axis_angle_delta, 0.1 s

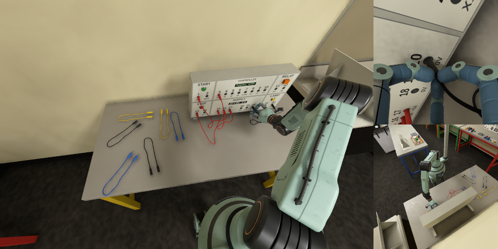R 583 -336 64, 88 9 -47, -48 14 -87, 6, tips 0 -11 130, 8 7 131, -8 7 131. Base. Head -9 54. Camera 37 200 762, 58 -9 -81, -15 -99 0

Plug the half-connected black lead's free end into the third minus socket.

position: 1.0 0.2 -0.2; rotation: -0.66 -0.46 0.59 0.1; gripper: 0.0; thumb: 0.0 0.5 -0.3; index: -1.1 -0.8 -0.6; middle: 1.0 -0.9 -0.6
base: 0.0 0.0 0.0
head: 0.2 0.0
